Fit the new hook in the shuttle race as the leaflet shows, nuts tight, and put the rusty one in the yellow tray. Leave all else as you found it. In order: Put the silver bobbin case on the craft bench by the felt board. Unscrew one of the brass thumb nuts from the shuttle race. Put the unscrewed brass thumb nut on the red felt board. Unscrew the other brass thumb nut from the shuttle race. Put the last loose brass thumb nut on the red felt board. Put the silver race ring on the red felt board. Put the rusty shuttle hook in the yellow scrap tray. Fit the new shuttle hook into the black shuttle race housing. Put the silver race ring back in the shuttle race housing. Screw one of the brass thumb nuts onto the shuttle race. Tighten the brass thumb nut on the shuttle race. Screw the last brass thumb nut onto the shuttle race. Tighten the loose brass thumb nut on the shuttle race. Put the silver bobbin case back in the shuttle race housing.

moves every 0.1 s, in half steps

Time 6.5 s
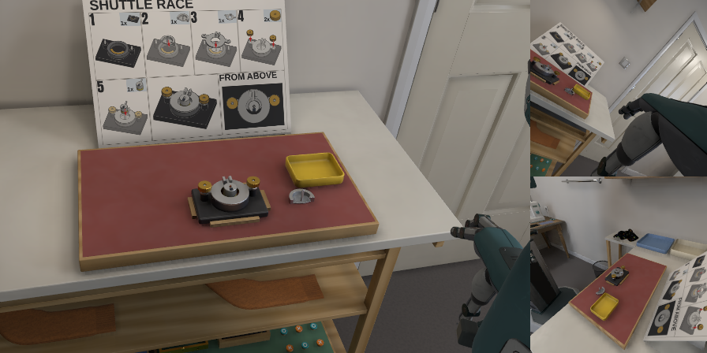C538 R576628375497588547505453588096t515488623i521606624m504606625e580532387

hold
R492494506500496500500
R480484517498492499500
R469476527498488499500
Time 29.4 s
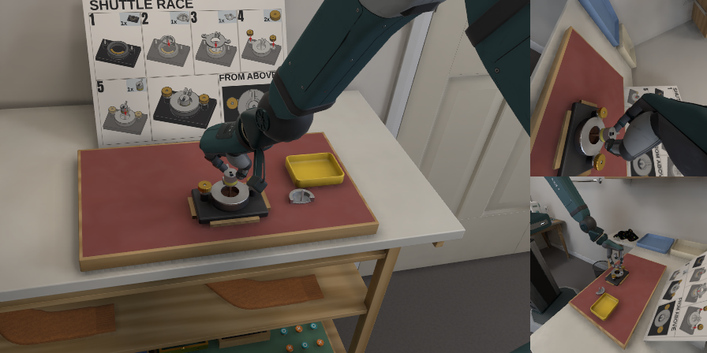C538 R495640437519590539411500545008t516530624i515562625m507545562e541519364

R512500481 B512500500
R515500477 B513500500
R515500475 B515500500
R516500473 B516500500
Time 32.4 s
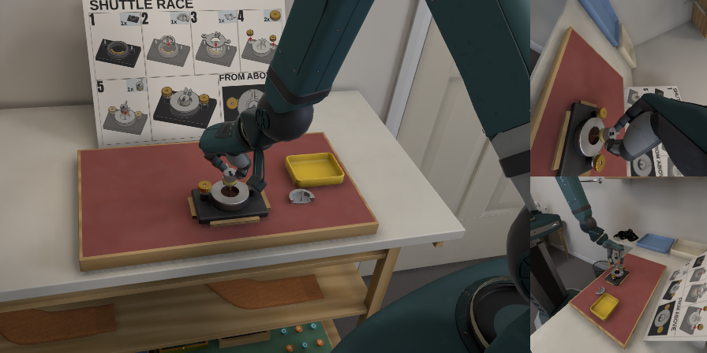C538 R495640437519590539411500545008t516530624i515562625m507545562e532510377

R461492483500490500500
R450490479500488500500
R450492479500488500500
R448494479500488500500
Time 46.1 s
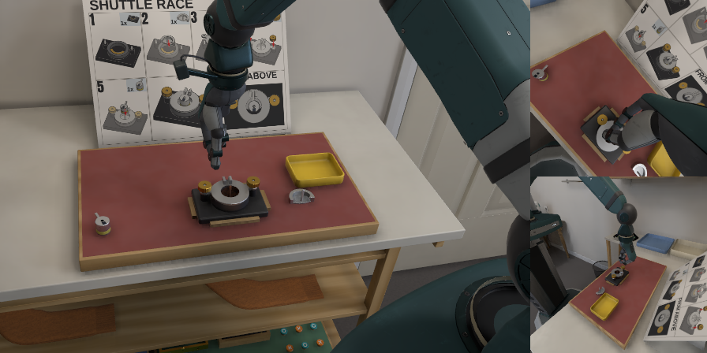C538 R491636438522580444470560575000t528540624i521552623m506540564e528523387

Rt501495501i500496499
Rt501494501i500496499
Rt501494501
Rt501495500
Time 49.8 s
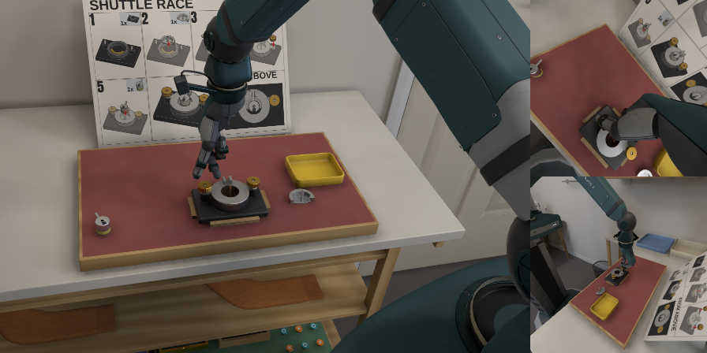C538 R491643438522580444470560574000t557548615i521548622m506540564e527527389

Rt507501497
Rt498500501
Rt505501497
hold
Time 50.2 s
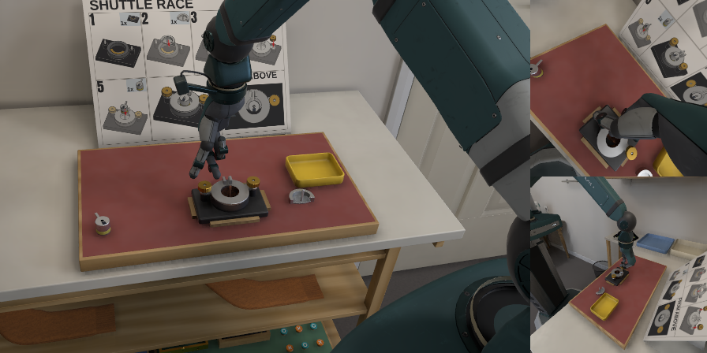C538 R491643438522580444470560574000t561548613i521548622m506540564e527527389

Rt504501498
Rt502500499
hold
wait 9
R502506501
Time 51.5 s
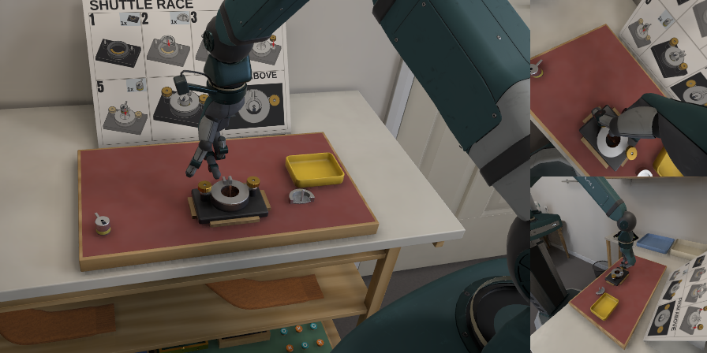C538 R491643438522580444470560575000t566549610i521548622m506540564e527527389

R501514502
R501518502
R501518502
R502514501
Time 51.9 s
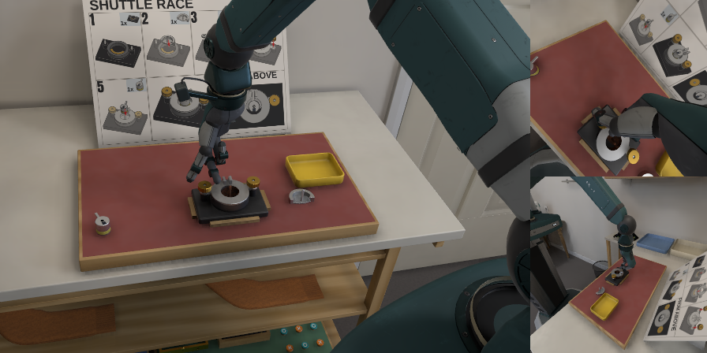C538 R491646439522580444470560574000t566549610i521548622m506540564e527529390

R502512501
R500512500
R500514500
R501512498
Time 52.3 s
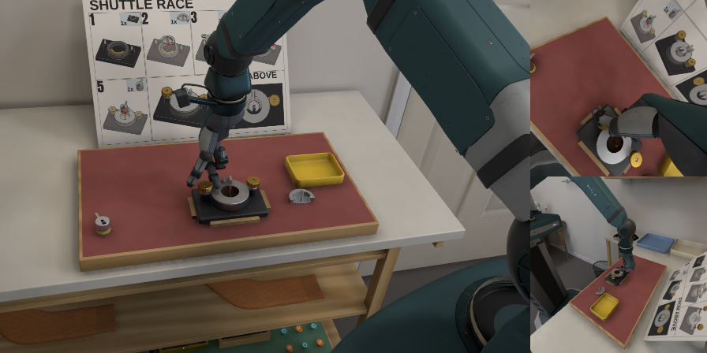C538 R491649439522580444470560574000t566549610i521548622m506540564e527531391

R501510498
R496506499
R494502498
R494500498
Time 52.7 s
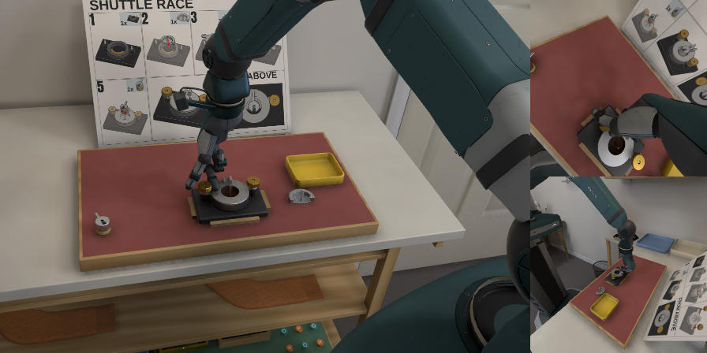C538 R490650438522580444470560574000t566549610i521547621m506540564e526532391

hold
hold
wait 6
Rt487499506
hold
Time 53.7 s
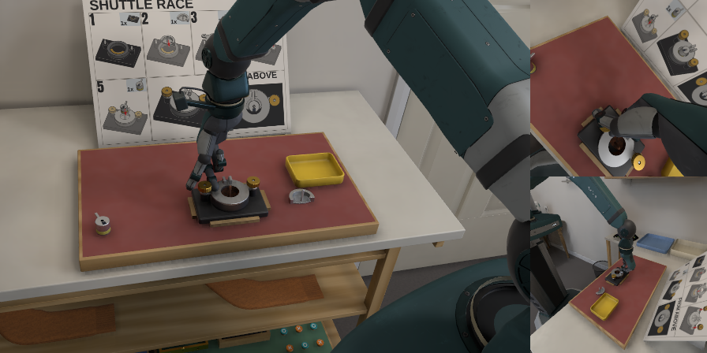C538 R490650438522580444470560575000t560548613i521547621m506540564e526532391

hold
Rt494499502
Rt498498500
Rt501494500i499500499
Rt501492500
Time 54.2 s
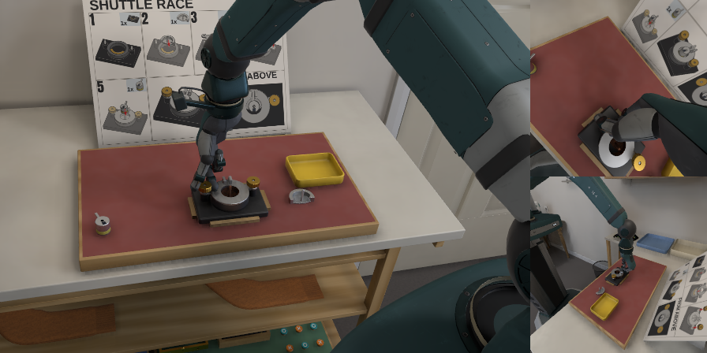C538 R490650438522580444470560575000t556546615i521547621m506540564e526532391

Rt502493500
Rt501498499
Rt497507499
Rt495508501i501500501
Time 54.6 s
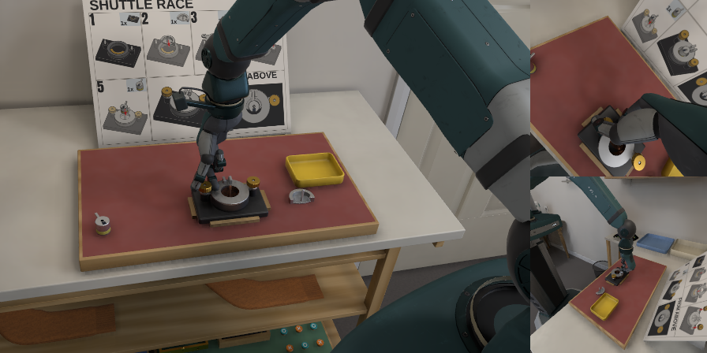C538 R490650438522580444470560574000t558541614i520547620m506540564e526532391

hold
Rt496511498
Rt496515494
Rt497514495
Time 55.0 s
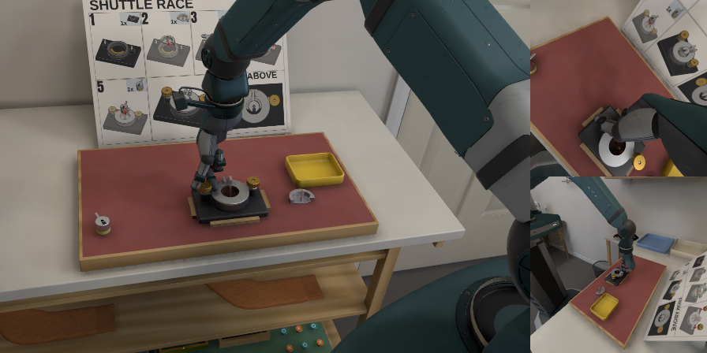C538 R490650438522580444470560574000t556547614i521548622m506540564e526532391

Rt497511496i500498499
Rt498506497
Rt499498500i499499499
Rt502489502
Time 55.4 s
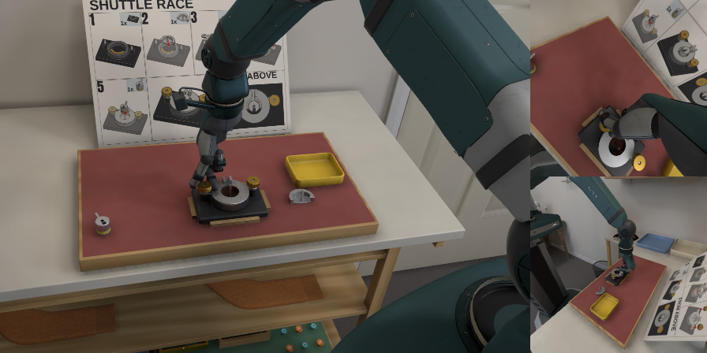C538 R490650438522580444470560574000t556556610i521546621m506540564e526532391

hold
Rt500493504i501502501
Rt501499501
Rt499506498
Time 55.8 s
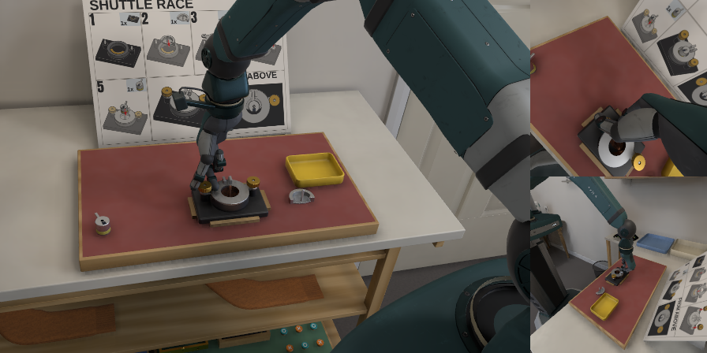C538 R490650438522580444471560575000t557547613i521547621m506540564e526532391

Rt498508496
Rt498508497
Rt498506497i499500501
hold
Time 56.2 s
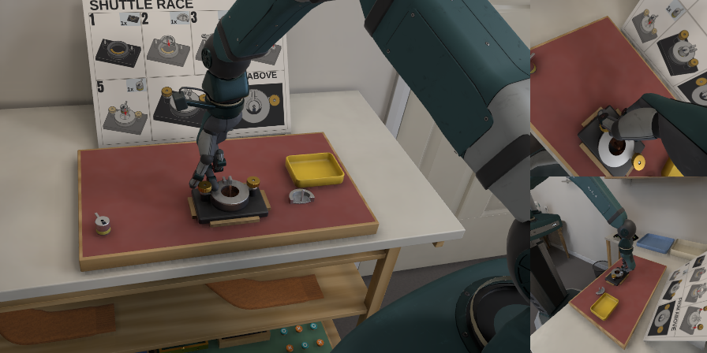C538 R490650438522580444470560575000t556555609i521547621m506540564e526532391

Rt501498501
Rt508493502
Rt506493503i501500499
Rt503495503
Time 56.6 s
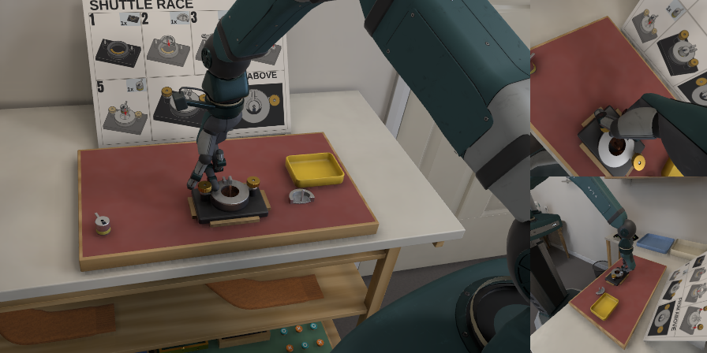C538 R490650438522580444470560574000t562550611i520547621m506540564e526532391

Rt497497503
hold
Ri499500500
Rt499500501
hold
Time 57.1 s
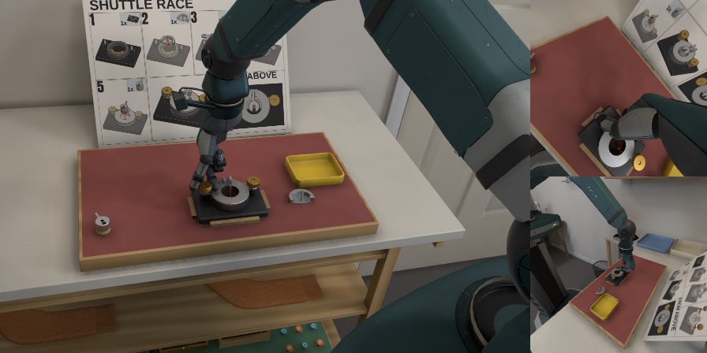C538 R490650438522580444470560574000t559548614i520547621m506540564e526532391

hold
hold
Ri501500500
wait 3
Rt500499499
Rt499494501
Rt502491500i499500500
Rt497499501
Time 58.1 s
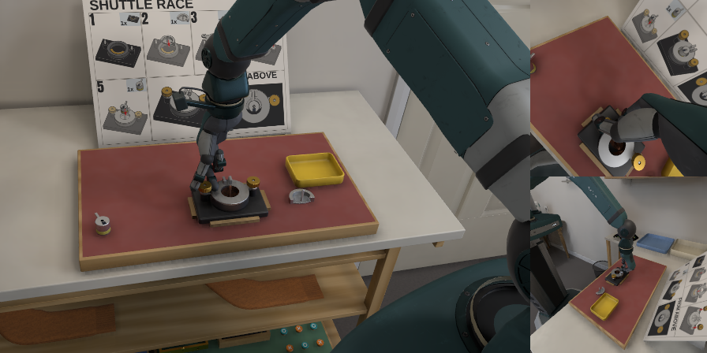C538 R490650438522580444470560575000t558543614i521547621m506540564e526532391

Rt498504501
hold
Rt498506500
Rt498509496i501500500
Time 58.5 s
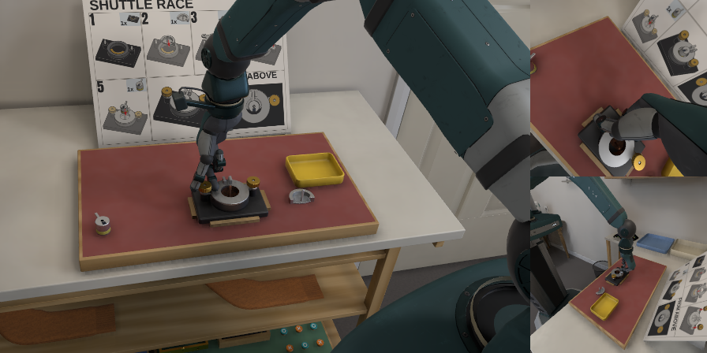C538 R490650438522580444470560574000t557546615i520547621m506540564e526532391

Rt499505498
Rt500500499
Rt500496500
Rt501493500
Rt502492500i500499500
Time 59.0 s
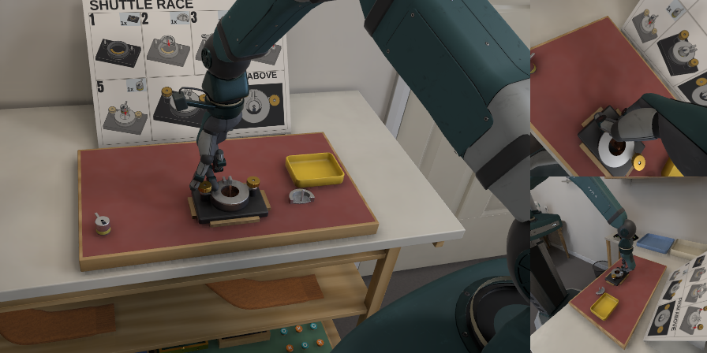C538 R490650438522580444470560574000t558546613i521547621m506540564e526532391

Rt501496499
Rt499503500i499499500
Rt497506501
Ri499500500
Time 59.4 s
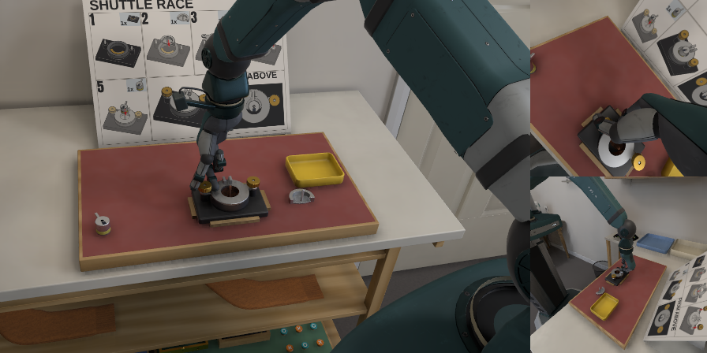C538 R490650438522580444470560575000t558545613i520547621m506540564e526532391

Rt498503502
Rt498506499
Rt498510496i501501500
R499500502500494500500t498506497
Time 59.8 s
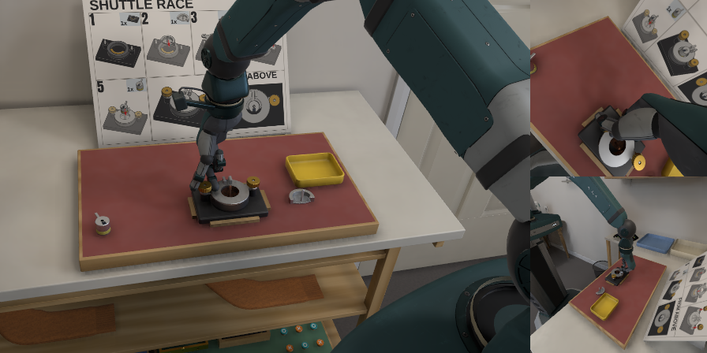C538 R490650438522580444470560574000t557551613i520547621m506540564e526532391

R499500504500486500500t499502498
R496500505500476500500t500497500
R494500505500466500500t501494500
R494500505500460500500t501493500
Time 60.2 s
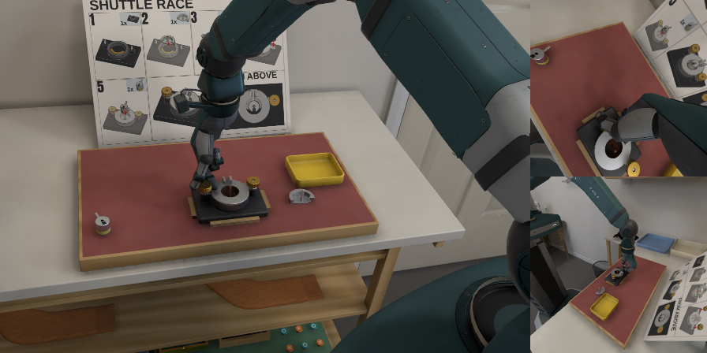C538 R490650439532580450456560567000t557548611i521547621m506540564e525533391

R494500505500460500500
R492500506500460500500t500500498
R493500504500458500500t500504500
R493500504500458500500t498504503
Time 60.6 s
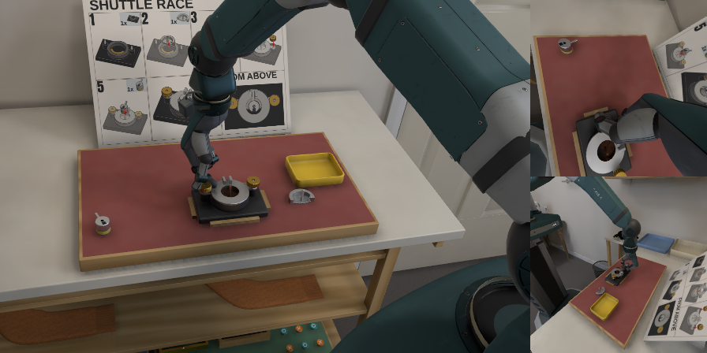C538 R489650441546580462439560552000t558547611i521548621m506540564e524535391

R493500502500458500500
R491500502500458500500t496502503
R491500502500458500500t499504499
R493502502498458499500t499505498i500499500
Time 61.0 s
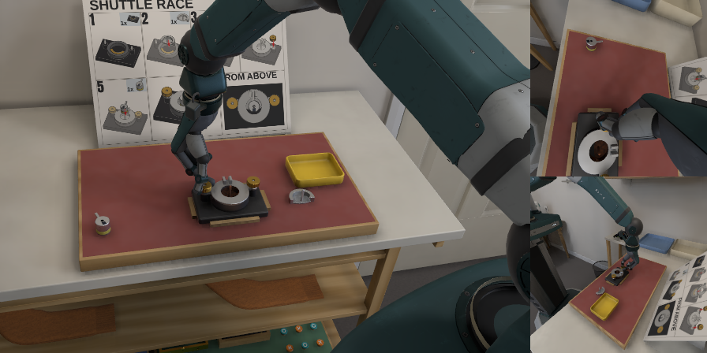C538 R487649442555580477426560531000t557551612i521548621m506540564e522536390

R493502502498458499500t499501499
R492502500500458500500t500496500
R492500500500458500500t502490501
R492500498500458500500t503488501i500501500
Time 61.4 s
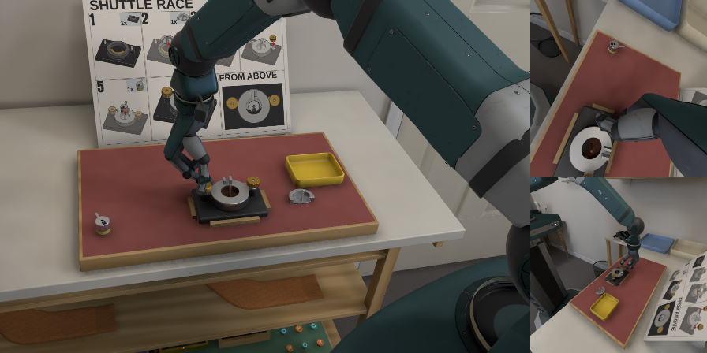C538 R486650442560580494421560508000t558547612i521546621m506540564e520538390

R492500498500458500500
R490500497500458500500t500500501i500502500
R491500495500458500500t496505502i499503500
R493500496500458500500t496506503i499502501
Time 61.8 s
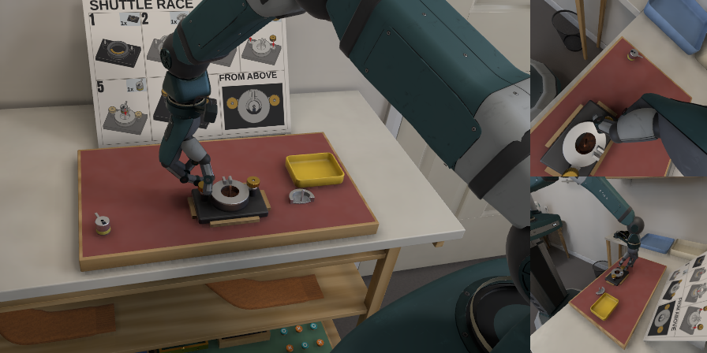C538 R484650443559580512422560484000t558545613i520549621m506540564e518538389

R493498496500458500500i500500501
R493500496500458500500t497505501
R493500494500458500500t498507497i501498499
R493500494500458500500t498504498
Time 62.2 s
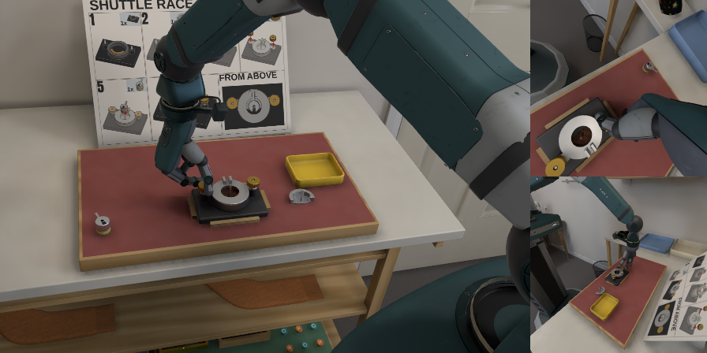C538 R483650442554580527429560464000t557549614i521548622m506540564e517536387

R493502494500458500500t500499499i500498498
R494502492500460500500t501495500i500498499
R494500492500460500500t502493500i500498499
R496500493500458500500t502493500i500499501
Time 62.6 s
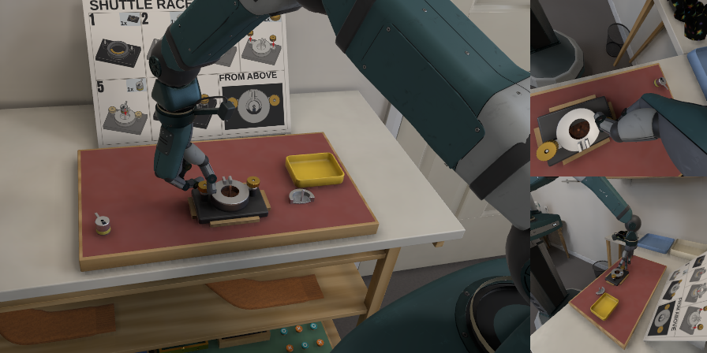C538 R481650441544580541442560445000t558547612i521546620m506540564e516535385

R498498491500458500500t501499499i500501502
R498498491500460500500t497502502i499503503
R498500491500460500500t497504503i499504502
R498500491500460500500i499504501
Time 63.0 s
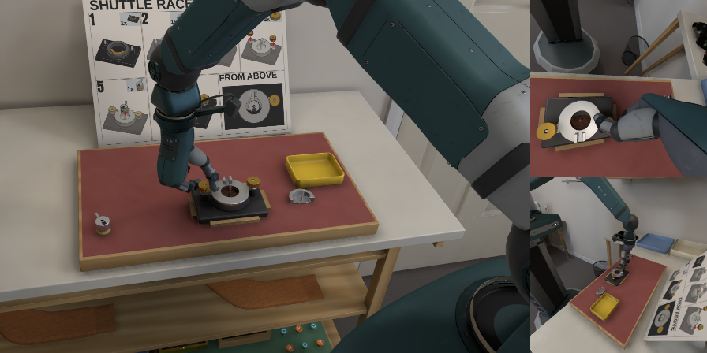C538 R480650440528580553463560429000t557546614i520548623m506540564e516532384

R500500492500460500500t498504501i500504499
R500500492500460500500t498506498i501505500
R500500492500460500500t499503498i503502499
R501500490500460500500t500498499i502498498
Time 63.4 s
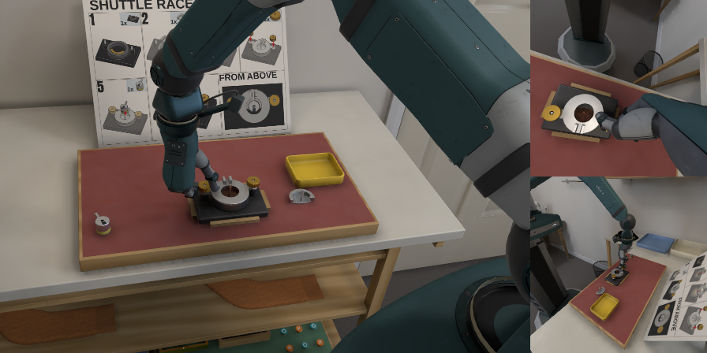C538 R479650439511580559485560422000t557550613i521551622m506540564e516530383

R501502490500460500500t501494500i501493497
R503500490500462500500t501493500i499491497
R504498493500462500500t501494500i498490498
R506498493500462500500t501499499i498490498
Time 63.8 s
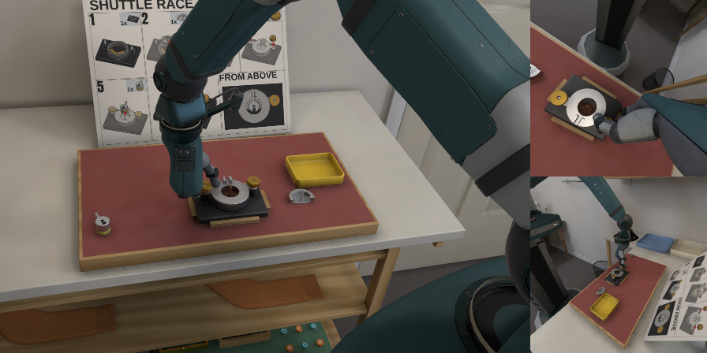C538 R479650437494580560507560421000t558543612i521543620m506540564e517528381

R506498493500462500500t499506497i498494499
R506500493498462499500t497506501i499502502
R506500493498462499500t497504503i500511504
R506500495500466500500i500509503
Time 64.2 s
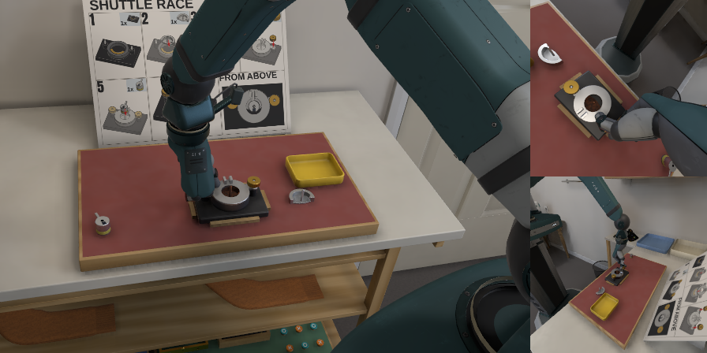C538 R479650435479580556528560425000t557548613i520545621m506540564e518526381

R503500497500472500500t498502501i501509501
R503500497500482500500t499504499i503509501
Rt500501498i504508500
R500502500500498500500t500497500i503504500
